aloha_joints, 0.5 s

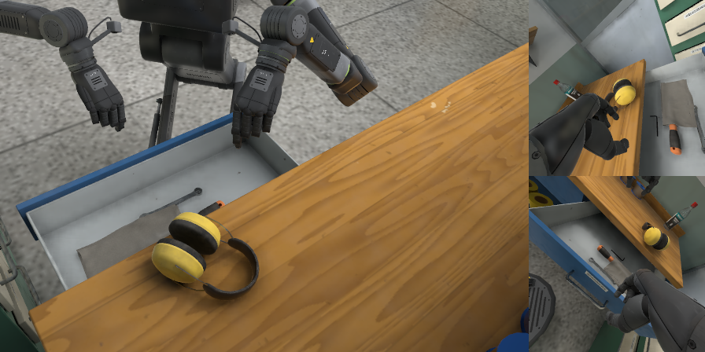R joints 74 48 -82 133 -121 66 -147, 344 -79 185, -4 -7 -100, 60 80 -8, 17, tips 15 25 125, 15 70 125, 7 44 74, -10 40 66, -21 39 60. L joints 35 47 -12 134 49 -94 30, 432 239 292, 17 -4 -99, -96 23 -17, 25, tips 15 -19 124, 15 -74 125, 7 -43 74, -10 -40 66, -21 -39 59. Torso joints 276. Camera 1053 308 904, -65 -2 -76, -13 99 9
[0.607, 0.824, -0.209, 2.338, 0.847, -1.641, 0.527, 0.26, 0.015, -0.019, 0.124, 0.015, -0.074, 0.125, 0.007, -0.043, 0.074, -0.010, -0.040, 0.066, -0.021, -0.039, 0.059, 1.296, 0.846, -1.435, 2.318, -2.109, 1.157, -2.565, 0.18, 0.015, 0.025, 0.125, 0.015, 0.070, 0.125, 0.007, 0.044, 0.074, -0.010, 0.040, 0.066, -0.021, 0.039, 0.060, 0.276]

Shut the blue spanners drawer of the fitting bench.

[0.589, 0.845, -0.178, 2.336, 0.853, -1.631, 0.525, 0.26, 0.015, -0.019, 0.124, 0.015, -0.075, 0.125, 0.007, -0.043, 0.074, -0.010, -0.040, 0.065, -0.021, -0.039, 0.059, 1.121, 0.841, -1.565, 2.382, -2.349, 1.128, -2.545, 0.19, 0.015, 0.025, 0.125, 0.015, 0.069, 0.125, 0.007, 0.043, 0.074, -0.010, 0.040, 0.065, -0.021, 0.039, 0.059, 0.276]
